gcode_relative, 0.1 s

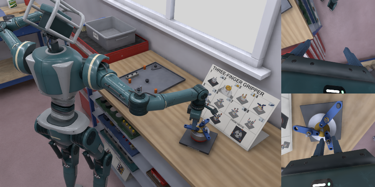R 89 -720 108, 0 0 -100, -100 2 0, 26. L 331 248 287, 0 0 -100, -42 91 0, 110. Base. Camera -896 -809 1023, 75 29 -60, 36 -93 -1

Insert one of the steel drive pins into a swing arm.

T1 G91 G1 X0.1 Y0.0 Z10.5
